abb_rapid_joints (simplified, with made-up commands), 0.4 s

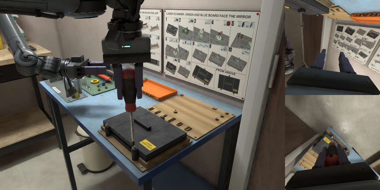R joints -38 5 -6 129 12 -91 -58, 215 -241 193, 0 0 -100, -80 59 0, 32. L joints 7 33 -90 76 52 28 40, 317 54 162, 70 -71 0, 71 70 0, 44. Torso joints 728. Base. Camera -34 -605 385, 56 72 -41, 78 -63 -3
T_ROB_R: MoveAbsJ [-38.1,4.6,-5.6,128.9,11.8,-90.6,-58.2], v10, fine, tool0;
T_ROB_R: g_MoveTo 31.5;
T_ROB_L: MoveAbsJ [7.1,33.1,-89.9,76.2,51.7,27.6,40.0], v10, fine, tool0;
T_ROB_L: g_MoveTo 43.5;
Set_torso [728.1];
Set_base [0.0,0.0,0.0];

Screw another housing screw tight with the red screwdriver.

T_ROB_R: MoveAbsJ [-37.9,-1.4,1.8,128.7,-8.1,-90.8,-100.3], v80, fine, tool0;
T_ROB_R: g_MoveTo 0.1;
Set_base [0.1,0.1,0.0];
